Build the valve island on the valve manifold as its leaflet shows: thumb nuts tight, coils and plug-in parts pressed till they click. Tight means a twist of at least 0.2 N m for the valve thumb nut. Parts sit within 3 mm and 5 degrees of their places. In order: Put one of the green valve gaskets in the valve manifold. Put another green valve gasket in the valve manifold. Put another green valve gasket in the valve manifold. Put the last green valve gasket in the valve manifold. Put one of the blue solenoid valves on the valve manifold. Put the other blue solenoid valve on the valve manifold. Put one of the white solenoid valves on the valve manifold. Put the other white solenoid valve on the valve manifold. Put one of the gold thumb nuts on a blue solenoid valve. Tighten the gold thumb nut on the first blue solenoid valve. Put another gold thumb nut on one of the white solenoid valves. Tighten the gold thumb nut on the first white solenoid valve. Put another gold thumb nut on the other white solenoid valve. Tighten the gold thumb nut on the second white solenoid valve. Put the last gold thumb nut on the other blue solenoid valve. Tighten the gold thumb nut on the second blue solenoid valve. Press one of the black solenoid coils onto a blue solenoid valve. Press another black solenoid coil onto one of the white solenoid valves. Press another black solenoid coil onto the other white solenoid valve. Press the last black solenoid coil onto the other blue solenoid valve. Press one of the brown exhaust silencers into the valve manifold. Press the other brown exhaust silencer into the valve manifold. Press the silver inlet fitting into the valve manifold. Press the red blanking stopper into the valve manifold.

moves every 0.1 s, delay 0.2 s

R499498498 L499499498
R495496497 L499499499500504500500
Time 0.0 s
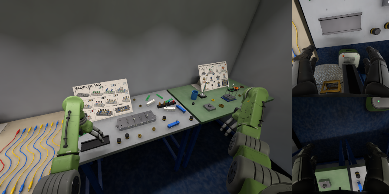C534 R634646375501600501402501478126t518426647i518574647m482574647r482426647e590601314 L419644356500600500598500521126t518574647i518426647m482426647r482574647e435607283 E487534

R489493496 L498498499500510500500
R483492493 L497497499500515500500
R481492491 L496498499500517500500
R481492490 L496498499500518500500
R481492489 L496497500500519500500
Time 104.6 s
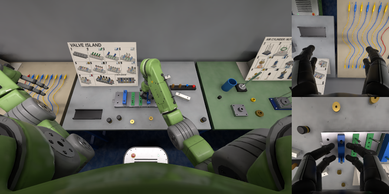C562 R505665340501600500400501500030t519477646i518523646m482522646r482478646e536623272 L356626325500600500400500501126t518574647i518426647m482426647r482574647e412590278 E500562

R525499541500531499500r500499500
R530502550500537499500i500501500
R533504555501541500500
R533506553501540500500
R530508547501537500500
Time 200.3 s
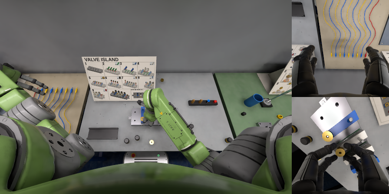C562 R508670303500600499555501584014t519485647i518515646m482515647r482485647e552611240 L355626325500600500400500501126t518574647i518426647m482426647r482574647e411590278 E500562

Rt500505500i500496500m500495500r500505500
Rt500505500i500496500m500495500r500505500
Rt500505500i500496500m500495500r500506500
Ri500496500m500495500
Ri500495500
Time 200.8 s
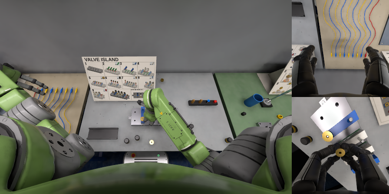C562 R508670303500600499555501583000t519493647i518509646m482508647r482492647e552611240 L355626325500600500400500501126t518574647i518426647m482426647r482574647e411590278 E500562

R501500500500503501500t500507497i500491496m500489495r500511495e499504501
R501500500500507501500t500517491i500478488m500476486r500524486
R501500500500517500500t500524485i500468479m500466477r500534477
R500499500500529500500t500530480i500461471m500462470r500539470
R500499500500540500500t499530479i500460469m500461468r500540468
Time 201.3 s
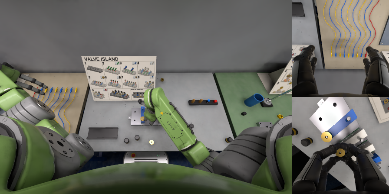C562 R508669303499600499562501579000t519496647i518506646m482503646r482497646e552611240 L355625325500600500400500501126t518574647i518426647m482426647r482574647e411589279 E500562

R500499500500549500500m500460468
R500499500500553500500
R500498500500554500500
R500498500500554500500
R501499500500554500500
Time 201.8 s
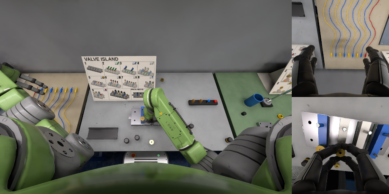C562 R508669303499600499600501506000t519497646i518506646m482503646r482497646e552616240 L355625325500600500400500501126t518574647i518426647m482426647r482574647e411589279 E500562

R501499500500553500500
R500499500500553500500m500460468
R501499500500554500500t500529480i500461470r500540468
R501499500500554500500
R501499500500554500500i500460469m500459467r500541467
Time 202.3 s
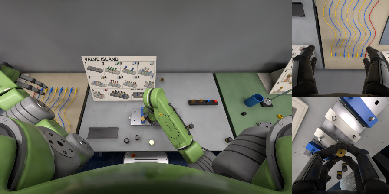C562 R508669303498600500559501419000t519497646i518506646m482505646r482496646e551621241 L355625325500600500400500501126t518574647i518426647m482426647r482574647e411589279 E500562

R501498500500554500500i500460470m500460468r500539469
R501499500499554500500
R500499500499553500500
R500499499500553500500t499528480i500461470m500460468r500539469e499502502
R500499499500554500500
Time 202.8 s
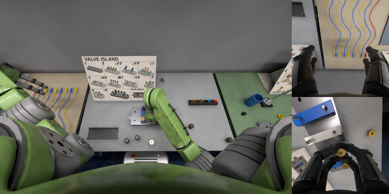C562 R508669303499600501462500407000t519497646i518506646m482505646r482497646e550627242 L355625325500600500400500501126t518574647i518426647m482426647r482574647e411589279 E500562

R500499500500554500500t499529480i500460469m500458467r500540468e499501501
R500499500500553500500t499529479e499499501
R500499500500553500500e499499501
R500499500500553500500t499529480e499500501
R500499500500553500500m500460468e499500501
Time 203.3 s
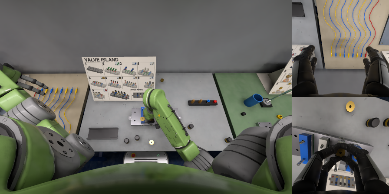C562 R507670303501600501402501483000t519497646i518506646m482505646r482498645e550629243 L355626325500600500400500501126t518574647i518426647m482426647r482574647e411590279 E500562

R500499500500554500500t499528481i500462472m500460469r500536472e500500501
R500499500500554501500t499527482m500461470e500500500
R500499500500553501500i500463473r500536473e500500500
R501499500500553500500m500460469r500536472
R501499500500552500500t500528481i500462472m500459468e498504502
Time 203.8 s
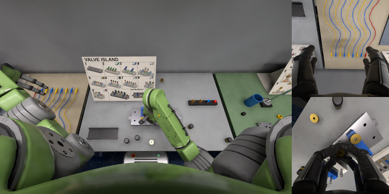C562 R507670303501600500433501574000t519497646i518506646m482506647r482498645e550629243 L355626325500600500400500501126t518574647i518426647m482426647r482574647e411590279 E500562

R500499500500546500500i500462471r500537471
R500499500500538500500i500461471m500458467r500538470
R500499500500522501500
hold
R500499498500501500500
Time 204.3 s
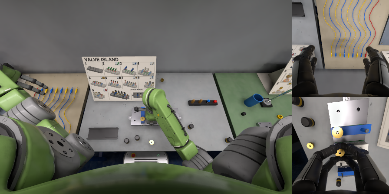C562 R507670303501600499510501599000t519497646i518506646m482506647r482498645e549631244 L355626325500600500400500501126t518574647i518426647m482426647r482574647e411590278 E500562

R500499498t499526483i500465474m500459469r500536472
Rt499528480i500462470m500456465r500539469
Rt499525483i500465474m500460470r500536473
R500498499500498500500t499517489i500474483m500469479r500526482
R500497498500496500500t499500497i500493495m500491493r500504495
R500496498500492500500t499487501i500510501m500508499r500488501
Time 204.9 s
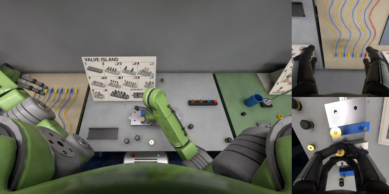C562 R508670303501600499513501599000t520498646i518506645m482507647r482498645e549632243 L355626325500600500400500501126t518574647i518426647m482426647r482574647e411590278 E500562

R500495498500484500500t499487502i500512502m500509500r500486502
R500497498500467500500
R501499498500452500500r500491501
R501500498500446500500m500502500r500497500
R501500499500445501500
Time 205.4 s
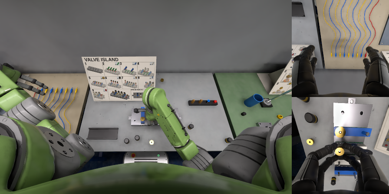C562 R507668303501600499485501599014t519485647i518515646m482514647r482486646e550630243 L355626325500600500400500501126t518574647i518426647m482426647r482574647e411590278 E500562

R501500499500445501500r500501500
R502500499500446500500
R501499499501446500500
R501499499501445500500
R501499499500445500500
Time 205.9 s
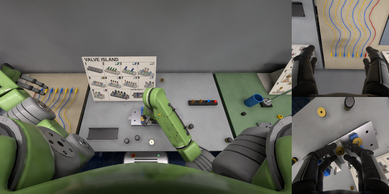C562 R507669303501600500407501537017t519484647i518517647m482516647r482483646e551625242 L355626325500600500400500501126t518574647i518426647m482426647r482574647e411590278 E500562

R501500499500446500500
R501500499500446500500
R501500499500445500500
R501499499500445501500
R501499499500445501500e500497499
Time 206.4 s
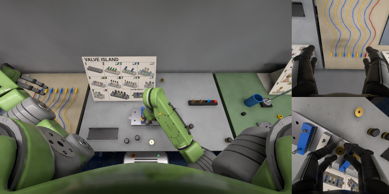C562 R508669303500600501421501439017t519484647i518517647m482516647r482484646e551620241 L355626325500600500400500501126t518574647i518426647m482426647r482574647e411590278 E500562

R501499499501446500500e500501500
R501500499501445500500e500502500
R501500499500445500500
R501499499500446500500
R501499499500445501500
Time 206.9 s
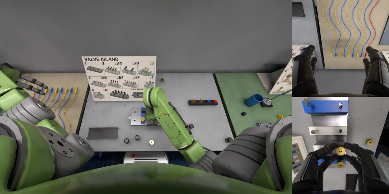C562 R508668303499600501513501401017t519484647i518517647m482516647r482484646e551618241 L355625325500600500400500501126t518574647i518426647m482426647r482574647e411589278 E500562

R501499499500445501500
R501500499501445501500
R501500499501446500500
R501499499500446500500
R501500499500445500500
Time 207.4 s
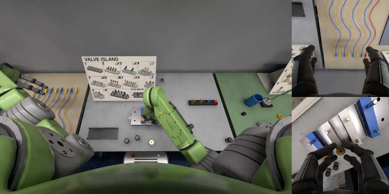C562 R508668303498600499592501461017t519484647i518517647m482516647r482484646e552613240 L355625325500600500400500501126t518574647i518426647m482426647r482574647e411589278 E500562

R501501499500445501500
R501501499500447501500
R501502499500453500500
R501502499501462500500
R501501500501478501500
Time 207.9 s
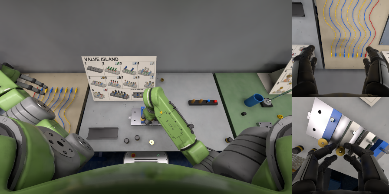C562 R507668303500600498581502559017t519484647i518517647m482516647r482484646e552611240 L355625325500600500400500501126t518574647i518426647m482426647r482574647e411589278 E500562

Re497525503
R501499499500499500500
hold
hold
Rt500504499i500497500m500497500r500502500
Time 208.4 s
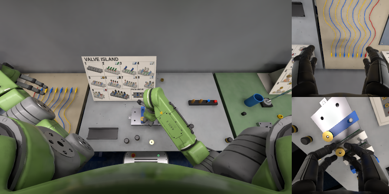C562 R507669303500600499554501584017t519484647i518517647m482516647r482484646e552611240 L355625325500600500400500501126t518574647i518426647m482426647r482574647e411589278 E500562

Rt500506499i500495500m500495500r500505500
Rt500506500i500495500m500495500
Rt500505500i500494500m500494500r500505500
Rt500505500i500494500m500494500r500505500
Rt500505500i500494500m500494500r500505500
R501500499500501500500t500504500i500495500m500495500r500505500
